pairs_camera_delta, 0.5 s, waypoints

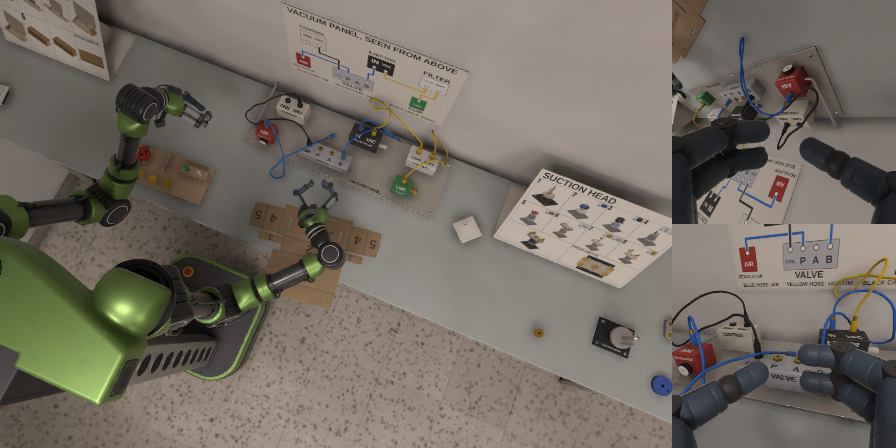R -53 -128 1375, 13 -95 29, 99 11 -7, 22, tips 0 -20 130, 12 19 131, -12 19 131. L -374 -320 1326, 65 12 75, -46 -72 52, 22, tips 0 20 130, 12 -19 130, -12 -19 130. Base. Camera 1438, 0 -23 -97

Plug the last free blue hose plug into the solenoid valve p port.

R: position x=+1 y=+0 z=+0 grip=-1 thumb thumb_x=+0 thumb_y=+0 thumb_z=+0 index index_x=+0 index_y=+0 index_z=+0 middle middle_x=+0 middle_y=-1 middle_z=+0 | L: position x=+69 y=+31 z=+18 rotation rx=+5.8 ry=-29.6 rz=+22.2 grip=+1 thumb thumb_x=+0 thumb_y=+0 thumb_z=+0 index index_x=+0 index_y=+0 index_z=+0 middle middle_x=+0 middle_y=+0 middle_z=+0 | base forward=+0 left=+0 turn_left=+0.0
